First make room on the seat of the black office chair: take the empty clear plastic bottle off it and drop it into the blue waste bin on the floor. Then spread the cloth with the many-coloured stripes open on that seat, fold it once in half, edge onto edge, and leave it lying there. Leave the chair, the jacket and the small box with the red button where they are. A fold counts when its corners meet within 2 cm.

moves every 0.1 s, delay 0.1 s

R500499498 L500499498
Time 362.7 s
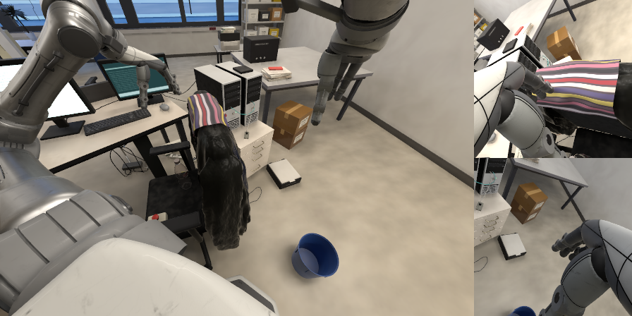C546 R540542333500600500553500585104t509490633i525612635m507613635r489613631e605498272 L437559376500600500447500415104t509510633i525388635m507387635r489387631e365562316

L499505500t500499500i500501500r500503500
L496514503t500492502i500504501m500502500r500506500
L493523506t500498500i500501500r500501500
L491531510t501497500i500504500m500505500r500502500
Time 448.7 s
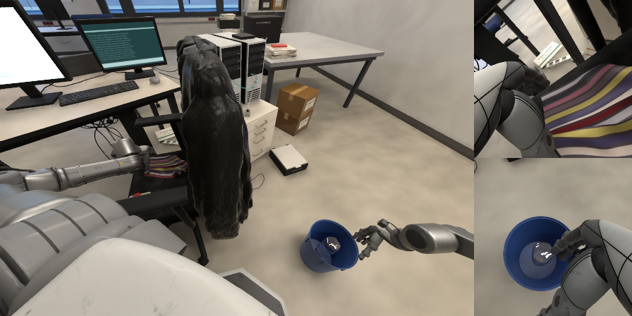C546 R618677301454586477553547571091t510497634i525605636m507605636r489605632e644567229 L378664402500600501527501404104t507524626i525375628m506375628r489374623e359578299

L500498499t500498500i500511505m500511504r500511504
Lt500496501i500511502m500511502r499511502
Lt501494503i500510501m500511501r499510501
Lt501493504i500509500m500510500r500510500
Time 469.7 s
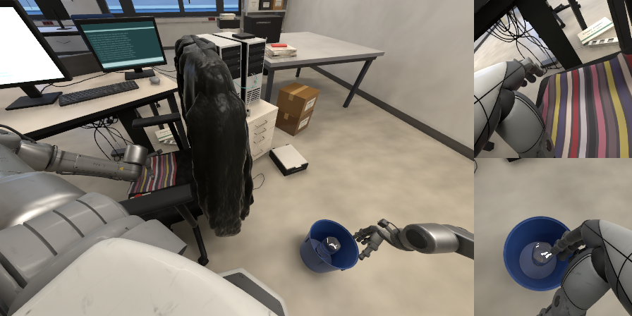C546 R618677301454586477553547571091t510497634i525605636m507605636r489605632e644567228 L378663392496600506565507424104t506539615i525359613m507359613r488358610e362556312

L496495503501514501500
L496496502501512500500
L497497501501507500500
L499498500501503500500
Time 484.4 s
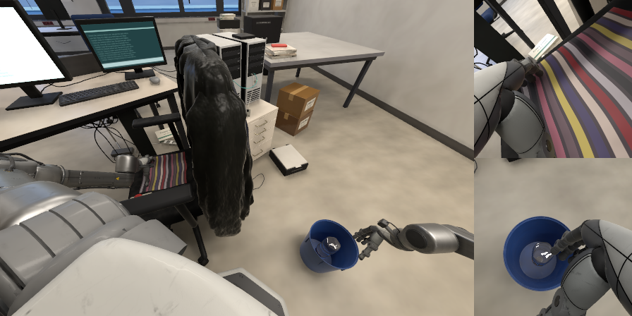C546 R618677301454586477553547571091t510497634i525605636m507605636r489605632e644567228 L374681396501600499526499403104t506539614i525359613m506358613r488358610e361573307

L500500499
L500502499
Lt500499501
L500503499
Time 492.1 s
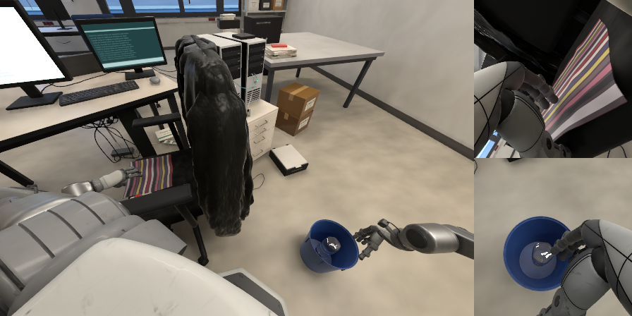C546 R618677301454586477553547571091t510497634i525605636m507605636r489605632e644567229 L355679385516578560423548458065t512492634i525411636m507411635r489410631e364592298

L504496500t501493500
L503492500t501491500
L503488500t502489500
L503486500t502487500
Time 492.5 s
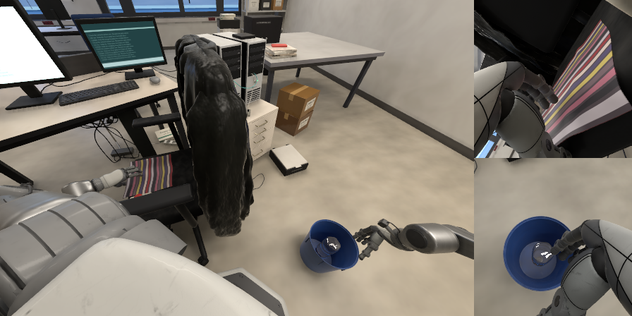C546 R619677301454586477553547571091t510497634i525605636m507605636r489605632e644567228 L356678385516578560423548458069t511495634i525411636m507411635r489410631e363589297

L503485500t503485500
L504485501t501493500i500502500m500502500r500502500
L506488502i500501500m500501500r500505500
L507490502t501488501i500504500m500502500r500506500
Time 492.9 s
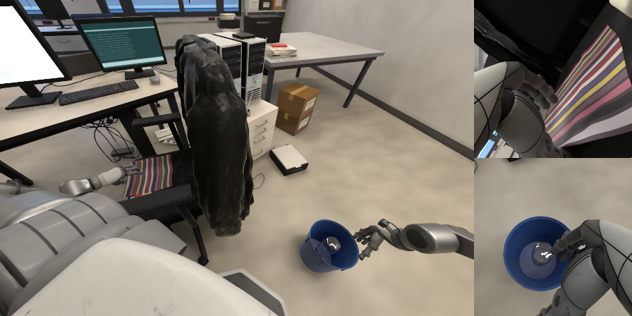C546 R619676301454586477553547571091t510497634i525605636m507605636r489605632e644567228 L356674385516578560423548458070t511497633i525411636m507411635r489410631e361584296

Lt501481500i500506499m500503499
L504494501t502474499i500508499m500504499
Lt502480500i500502500m500501500
Lt501485500m500501500r500502500
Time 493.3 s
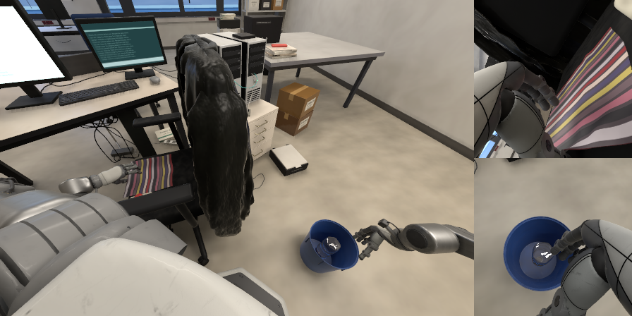C546 R619677301454586477553547571091t510497634i525605636m507605636r489605632e644567228 L358672386516578560423548458064t511496634i525418635m507415635r489416631e360582296

Lt501486500i500502500m500503500r500504500
Lt501485500
Lt501484499i500504499m500503500
Lt501482499i500504500m500503500r500502500
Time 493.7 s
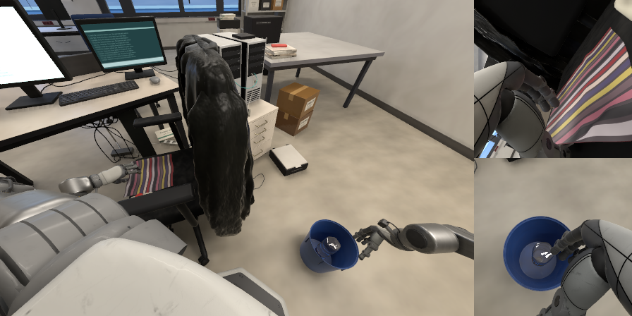C546 R618677301454586477553547571091t510497634i525605636m507605636r489605632e644567229 L357672386516578560423547458057t512492634i525420635m507417635r489419631e360582296

Lt501481499i500504500m500503500
Lt502479498i500504500m500503500r500503500
Lt502478497i499504499m500504499r500503500
Lt501495500i500498501m500499501r500498500
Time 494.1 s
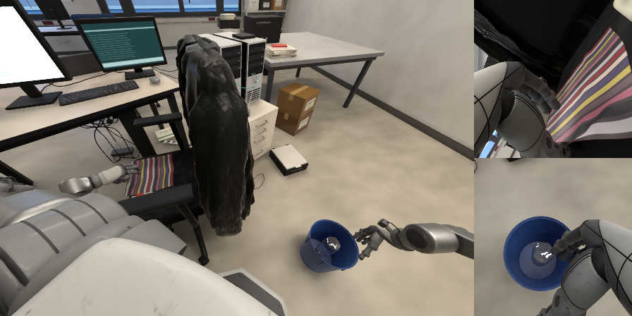C546 R619677301454586477553547571091t510497634i525605636m507605636r489605632e644567229 L357672386516578560422547458050t512489634i525425635m506421635r489422631e360582296

Lt501490499i500501500m500500501r500501500
L503498499t501485499i500504500m500502500r500504500
L501499499t502478498i500508499m500504499r500506500
Lt502481498i500504499
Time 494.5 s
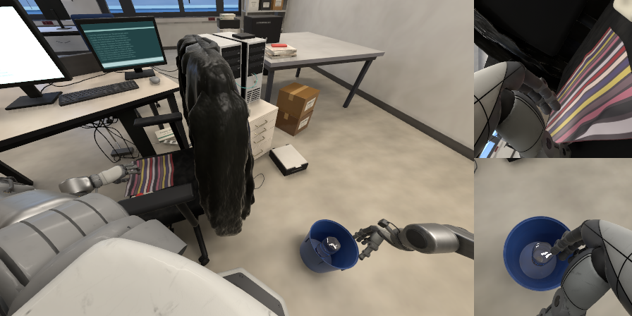C546 R619677301454586477553547571091t510497634i525605636m507605636r489605632e644567228 L357672386516578560422548459050t512490634i524426635m507422635r489423631e360582296

L502499499t502478497i500504499m500503499r500503500
Lt502481498m500502500r500503500
L503499499t502479497i500503500m500503500
L503499499t502482498i500501500r500502500
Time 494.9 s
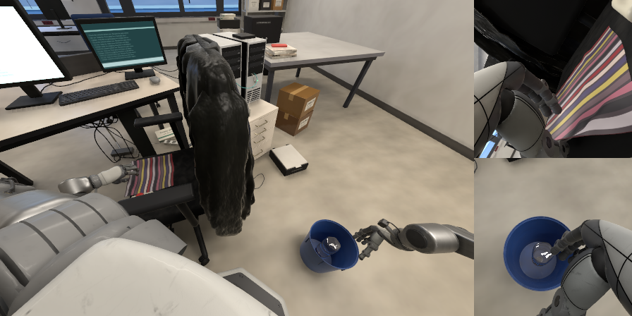C546 R619677301454586477553547571091t510497634i525605636m507605636r489605632e644567228 L357672386516578560422547458040t513486634i524433634m506426634r489429631e360582296

L502499499t502479497i500503500m500503500r500502500
L502499499t502482498i500502500r500503500
L502499499t502480497i500504500m500503500r500503500
L502499499t501483497i500502500m500503500r500503500
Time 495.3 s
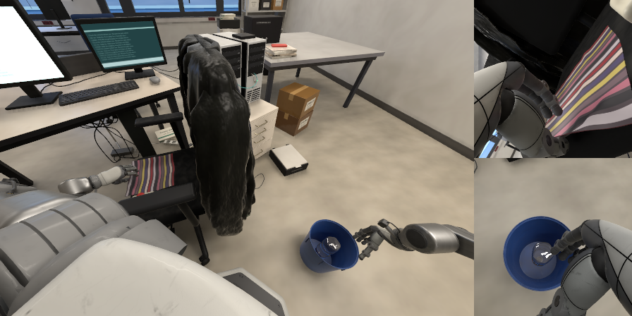C546 R619677301454586477553547571091t510497634i525605636m507605636r489605632e644567228 L356673385516578560422548458031t513480634i524436634m506430634r489432631e360583296

Lt502481496i499504499m500504499r500503500
L502498499t501484497i500502500m500503500r500503500
L502498499t502482496i500503499m500503500r500503500
L502498500t502481496i500504499m500503500
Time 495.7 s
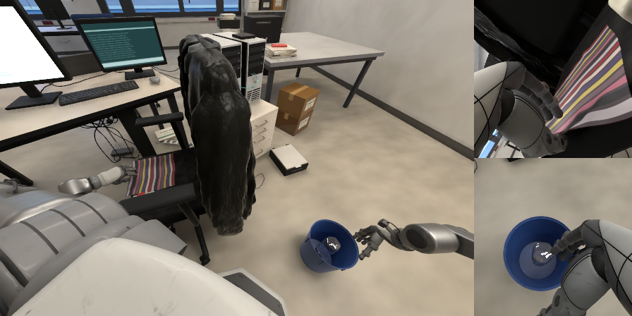C546 R619677301454586477553547571091t510497634i525605636m507605636r489605632e644567228 L356673385516578560423548458023t514476634i524440633m506434634r489436631e360584296

L502498500t502480496r500502500
Lt502481496i500503500m500502500r500502500
Lt502481496i500503500m500503500r500503500
Lt502481495r500503500
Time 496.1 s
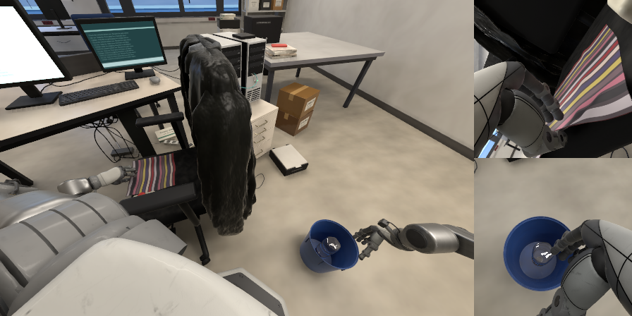C546 R619677301454586477553547571091t510497634i525605636m507605636r489605632e644567228 L356673385516578560423548458015t515472634i524444632m506437634r489439631e361584296

Lt502481495i499503499m500503499r500503500
Lt502481495i499503500m500503500r500503500
L503497500t502482495m500502500
Lt501486496i500502500m500502500r500502500
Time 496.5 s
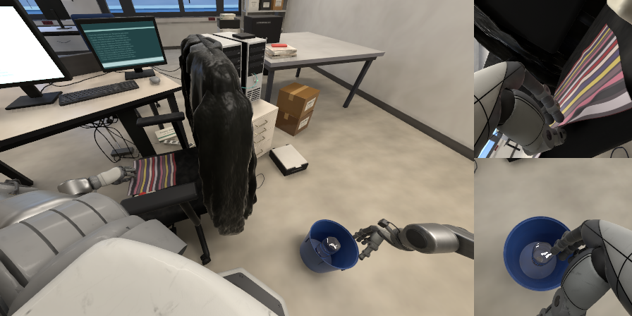C546 R619677301454586477553547571091t510497634i525605636m507605636r489605632e644567228 L356673385516578560423548458009t515469634i523447632m506440633r489442631e361584296

Lt500493499m500502500r500503500
L500499499t500493499m500502500
R500499499 Lt500492498i499507498m500503500r500502500
Lt500492497i499508498m500504499r500502500
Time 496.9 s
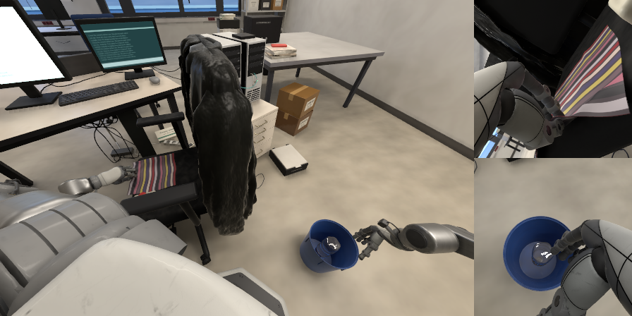C546 R618677301454586477553547571091t510497634i525605636m507605636r489605632e644567229 L356673385516578560423548458000t517457632i524445634m506442634r489446631e360584296

Lt500491497r500502500
L500498499t500490497i499509497m500503499r500502500
Lt501489496i498509497m500503499
Lt501488496m500504499
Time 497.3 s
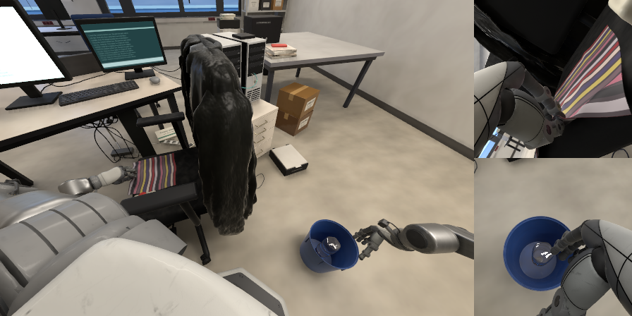C546 R618677301454586477553547571091t510497634i525605636m507605636r489605632e644567228 L356673385517578560423548458000t517458633i525446635m507444634r489448631e360584296

R500499500 Lt501488496i498509497
Lt501487496
Lt501487496i498510496m499504499
R500500499 Lt501486496i497510496
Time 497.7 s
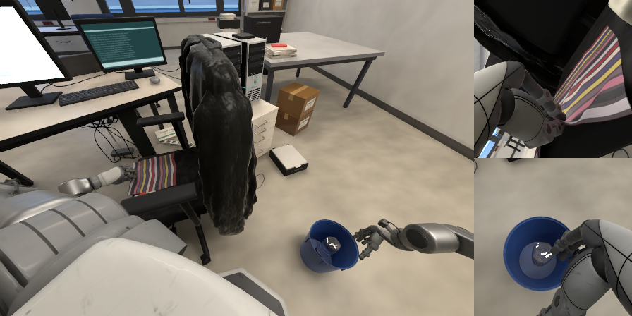C546 R618676301454586477553547571091t510497634i525605636m507605636r489605632e644567228 L356673385517578560423548458000t517458633i525447635m507446634r489449631e360584296

Lt501486495m499505498
Lt501486495i496511495m500505498
Lt501485495
Lt501486495
L500499499t501486495
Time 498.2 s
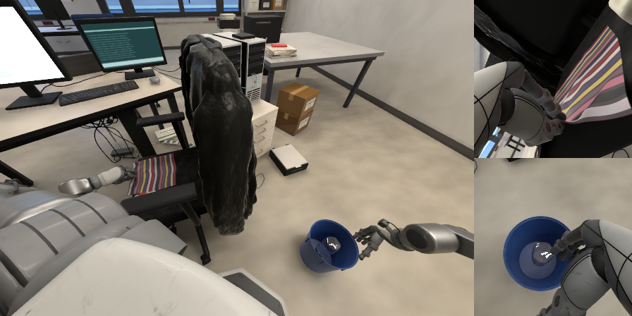C546 R618677301454586477553547571091t510497634i525605636m507605636r489605632e644567228 L356673385517578560423548458000t517457633i525446635m506447635r489449631e360584296

Lt501486495
L501499500499500502500t501486495
L503498501496500508500t501486495
L505497502493500513500t501487495
L507497501492501515500t501487495e494465509
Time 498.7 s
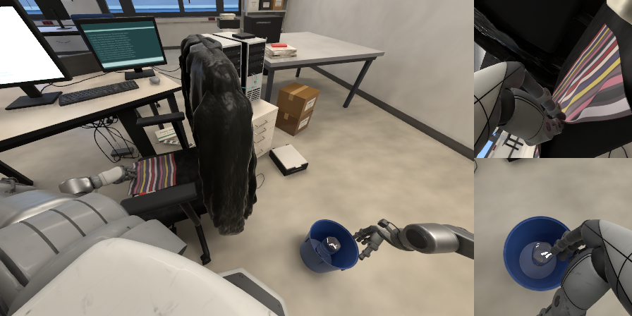C546 R618677301454586477553547571091t510497634i525605636m507605636r489605632e644567228 L357673386512580558421543457000t518456633i525446636m507446635r489449631e360581297

L508498501491501516500t501487495
L508498502491500517500t501487495
L507497502491500516500t501487495
L507497502491501516500t501487495
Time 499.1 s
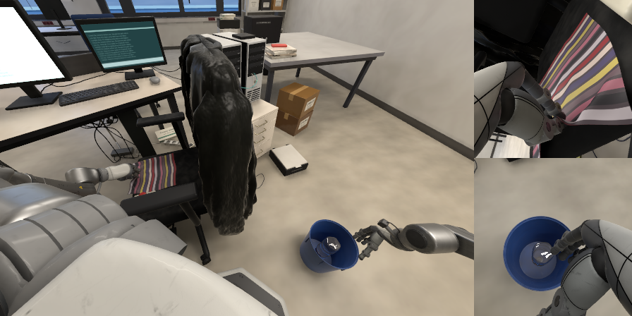C546 R618677301454586477553547571091t510497634i525605636m507605636r489605632e644567228 L359673386492588547413517454000t518456633i525446636m507446635r489449631e357567300

L508498502491501516500t501487495
L508498501491500516500t501487495
L508497502492500517500t501487495
L508497503492500517500t501487495
